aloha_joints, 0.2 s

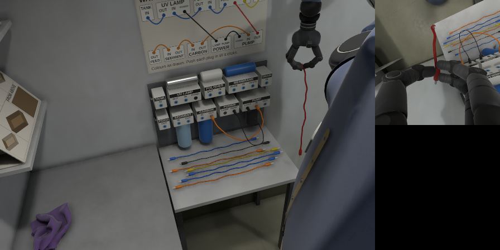R joints 59 122 -72 117 -74 9 76, 255 -824 1216, 0 0 -100, 98 21 0, 2, tips 0 -15 159, 15 7 162, -15 12 161. Torso joints 931. Base. Camera 152 473 1883, 38 -70 -61, -91 -41 -9
[1.021, 2.127, -1.260, 2.034, -1.298, 0.165, 1.329, 0.01, 0.000, -0.015, 0.159, 0.015, 0.007, 0.162, -0.015, 0.012, 0.161, 0.931, 0.000, 0.000, 0.000]

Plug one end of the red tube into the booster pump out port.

[1.021, 2.127, -1.259, 2.033, -1.298, 0.166, 1.329, 0.00, 0.000, -0.004, 0.152, 0.015, -0.004, 0.155, -0.015, 0.002, 0.155, 0.931, 0.000, 0.000, 0.000]
